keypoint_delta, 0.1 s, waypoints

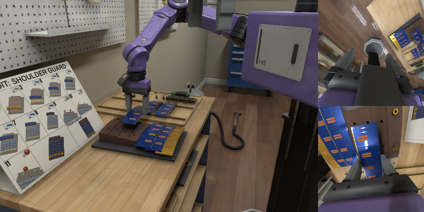R -80 367 903, 0 100 1, -95 0 31, 56. L 95 28 522, 0 100 0, -36 0 93, 94. Base. Camera 462, 0 36 93, 100 -1 0

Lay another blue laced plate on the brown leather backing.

R508501473488501500512501498 L500500500 B500500500
